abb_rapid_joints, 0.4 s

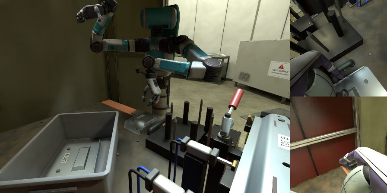R joints 92 36 -34 122 48 -115 107, 517 -136 612, 56 51 -66, 73 -67 11, 93, tips 15 -10 122, 21 103 119, 4 105 123, -13 105 119, -28 102 98. L joints 57 55 -65 130 58 -106 162, 412 197 163, 17 -41 -90, 1 -91 42, 24, tips 15 -28 122, 21 -66 123, 4 -67 123, -12 -67 119, -27 -69 108. Torso joints 361. Camera 1002 696 468, -71 -62 -33, -65 76 -1
T_ROB_R: MoveAbsJ [91.7,35.6,-33.9,121.5,47.7,-115.2,107.0], vmax, fine, tool0;
T_ROB_R: g_MoveTo 93.1;
T_ROB_R: Set_thumb [14.9,-9.8,122.0];
T_ROB_R: Set_index [21.3,103.4,119.1];
T_ROB_R: Set_middle [4.0,105.1,122.9];
T_ROB_R: Set_ring [-12.5,105.4,119.5];
T_ROB_R: Set_little [-28.4,101.5,98.4];
T_ROB_L: MoveAbsJ [57.1,55.5,-64.9,130.2,57.8,-106.3,161.6], vmax, fine, tool0;
T_ROB_L: g_MoveTo 23.5;
T_ROB_L: Set_thumb [14.8,-28.2,122.0];
T_ROB_L: Set_index [21.3,-66.4,123.3];
T_ROB_L: Set_middle [3.8,-66.9,123.3];
T_ROB_L: Set_ring [-12.4,-67.1,119.1];
T_ROB_L: Set_little [-27.3,-69.0,108.1];
Set_torso [361.5];

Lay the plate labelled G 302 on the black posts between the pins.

T_ROB_R: Set_thumb [14.8,-9.7,122.0];
T_ROB_L: MoveAbsJ [46.3,59.8,-69.8,131.7,47.1,-97.1,162.4], vmax, fine, tool0;
T_ROB_L: g_MoveTo 24.2;
T_ROB_L: Set_thumb [14.7,-28.1,122.0];
T_ROB_L: Set_middle [3.8,-67.5,123.3];
T_ROB_L: Set_ring [-12.4,-66.9,119.1];
T_ROB_L: Set_little [-27.3,-69.1,108.1];
